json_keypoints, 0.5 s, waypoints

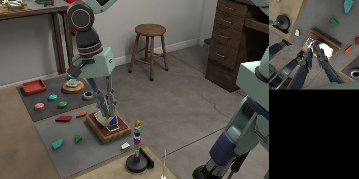R 532 -95 78, -19 11 -98, 85 -47 -21, 14. Base. Camera 638 557 548, -24 -82 -52, -96 27 1
{"arm": {"points": [554.3, -108.0, 195.4, 517.6, -87.4, 81.8, 546.3, -103.3, 74.5]}, "base": [0.0, 0.0, 0.000]}

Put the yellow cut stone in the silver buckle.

{"arm": {"points": [551.2, -119.5, 187.4, 509.8, -105.3, 74.6, 538.1, -114.8, 67.2]}, "base": [-0.1, 0.0, 0.000]}
